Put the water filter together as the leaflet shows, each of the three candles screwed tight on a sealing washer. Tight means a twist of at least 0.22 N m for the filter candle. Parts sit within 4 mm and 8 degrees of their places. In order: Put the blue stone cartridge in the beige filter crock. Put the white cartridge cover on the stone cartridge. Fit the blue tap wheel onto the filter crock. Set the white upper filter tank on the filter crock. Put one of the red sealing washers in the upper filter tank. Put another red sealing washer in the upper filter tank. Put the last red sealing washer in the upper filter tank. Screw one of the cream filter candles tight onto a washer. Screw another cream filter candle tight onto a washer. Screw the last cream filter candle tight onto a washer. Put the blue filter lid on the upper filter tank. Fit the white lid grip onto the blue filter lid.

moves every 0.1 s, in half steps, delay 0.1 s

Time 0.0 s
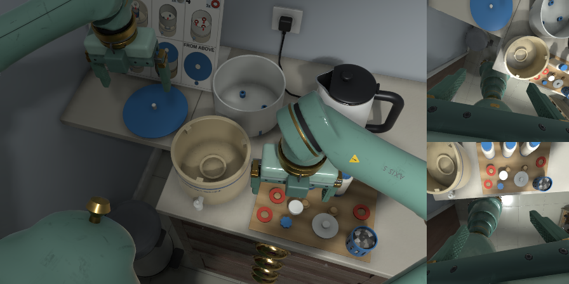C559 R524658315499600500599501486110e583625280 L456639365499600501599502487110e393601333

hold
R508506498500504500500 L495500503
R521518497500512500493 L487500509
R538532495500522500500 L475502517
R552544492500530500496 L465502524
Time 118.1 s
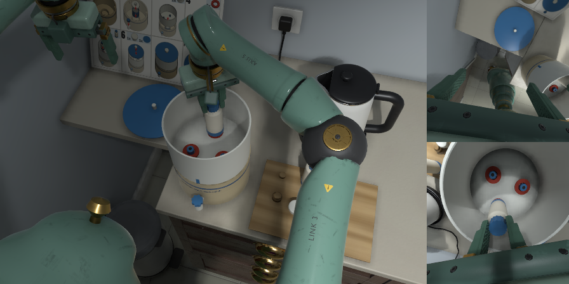C559 R489671374501600500403501478029e537621320 L426643387499600501599501487110e381609335

R498500501500594500500
R498500501500594500500
R500500500501594502500
R500500500501594502500
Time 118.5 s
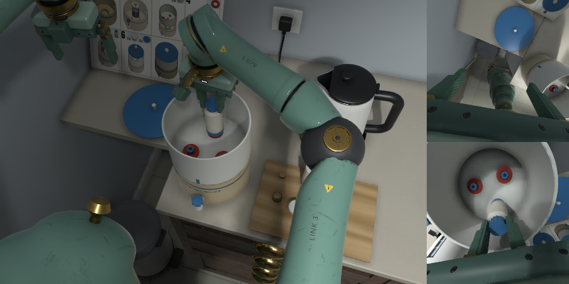C559 R489671374501600499411501545029e537623320 L426643387499600501599501487110e381609335

R500500500500592500500
R500500500500592500500
R500500500500594500500
R500502500500594500500
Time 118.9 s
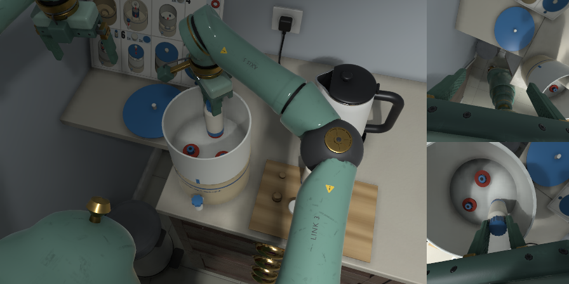C559 R489671374500600499460501592029e537626321 L426643387499600501599501487110e381609335

R500500500500594500500
R501500497500594500500
R501500497500592500500
R499500498500592500500
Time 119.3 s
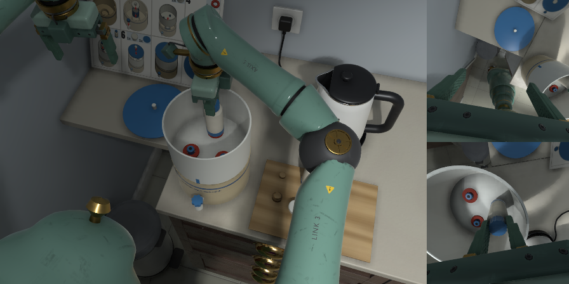C559 R489671374499600499529501596029e537628321 L426643388499600501599501487110e381609335

R499500498500578500500
R499500498500544500500
hold
hold
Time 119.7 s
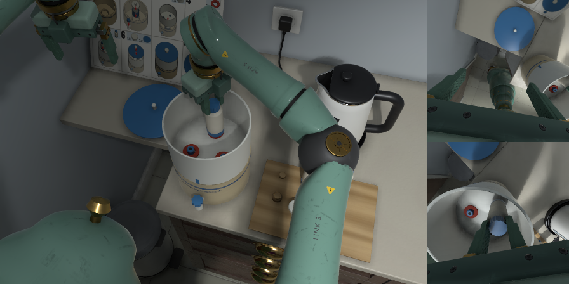C559 R490671374499600500574501567029e537630322 L426643388499600501599501487110e381609335

R499500498500500500514
R499500498500500500510
R499500498500496500500
R499500498500462500500
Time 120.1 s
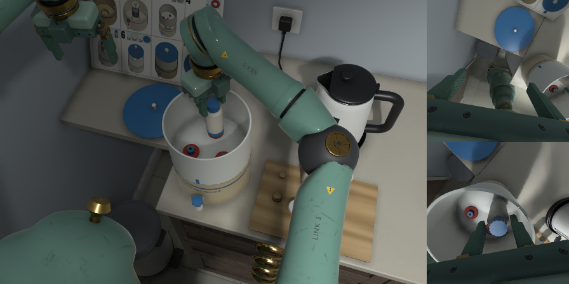C559 R489671374499600500575501567043e537631322 L426643388499600501599501487110e381609335

R501498497500420500500
R502498499500398500500
R500498500500394500500
R498498501500394500500
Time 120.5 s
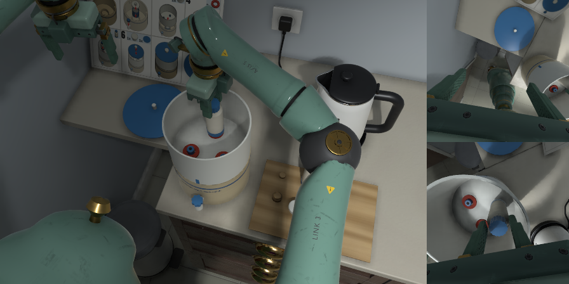C559 R490672374499600499534501594039e537628321 L426643387499600501599501487110e381609335

R500498500501392502500
R499498498501392502500
R501498497500392500500
R499500498502392499500
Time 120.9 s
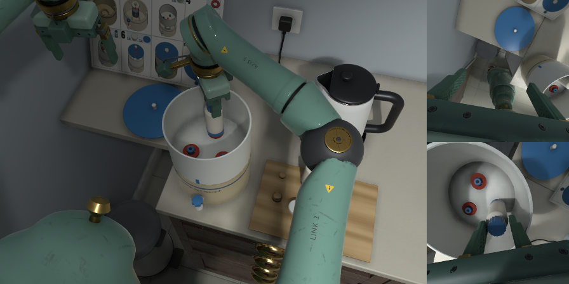C559 R489671374500600499456501590039e537625320 L426643388499600501599501487110e381609335

R500498500502392499500e499494498
R502498499500394500500
R500498500500394500500
R500498500500392500500
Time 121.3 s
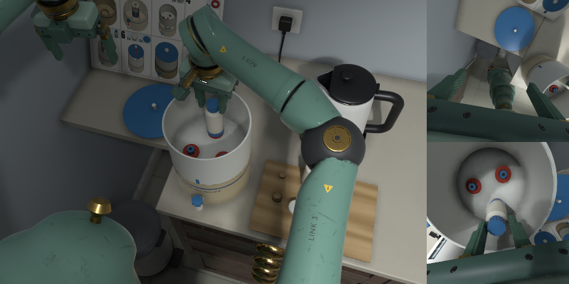C559 R489672374501600499405501531039e537622320 L426643388499600501599501487110e381609336

R501500497500392500500
R501500497500392500500
R499498498500392500500
R500498500500392500500
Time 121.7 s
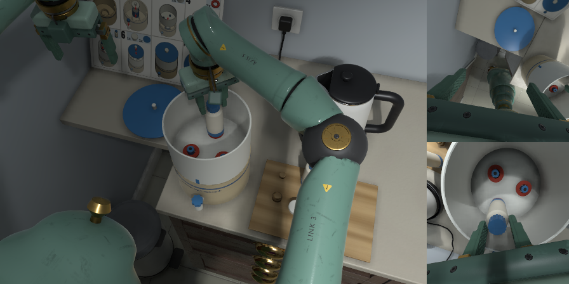C559 R489672374501600500412501452039e537620319 L426643387499600501599501487110e381609335

R500498500500392500500
R499498498500394500500
R499498498500394500500
R499500498498392501500
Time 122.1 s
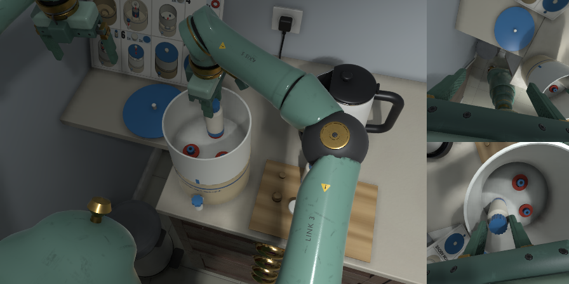C559 R489671374501600501473501404039e536617319 L426643387499600501599501487110e381609335

R499500498500392500500
R501500497500392500500
R502498499500392500500
R500498500500392500500
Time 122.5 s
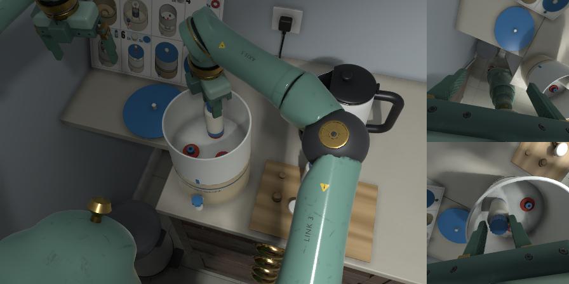C559 R489672373500600501551501414039e536616318 L426643388499600501599501487110e381609335

R499500498500396500500
R499498498500430500500
R500496500500472500500
R500498500500494500500
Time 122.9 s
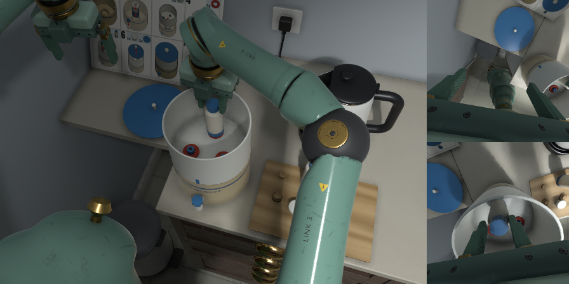C559 R489672373499600501594501467039e536615318 L426643388499600501599501487110e381609335

R499500498
hold
hold
R499498498500500500461
hold
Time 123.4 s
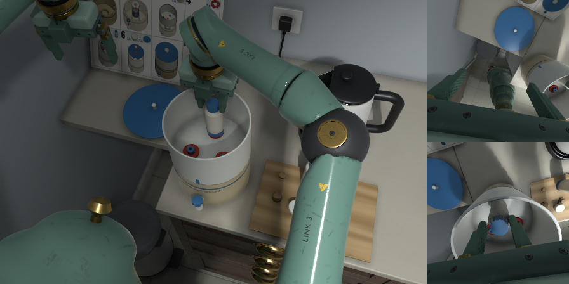C559 R489671373499600501595501470039e535615318 L426643387499600501599501487110e381609335

hold
hold
hold
hold
R499498498500516500500
